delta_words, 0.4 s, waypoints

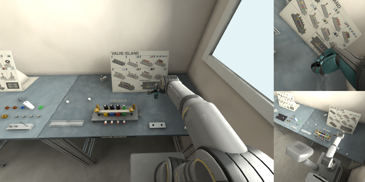R 119 449 427, 0 100 1, -2 -1 100, 16, tips 13 23 104, 18 50 105, 4 52 105. Base. Camera 550, 0 69 72, 100 0 0

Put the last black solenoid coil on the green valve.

R left 167 up 17 near 51 tipaway 0 close 15t501511497i499492497m500496499 B500500500
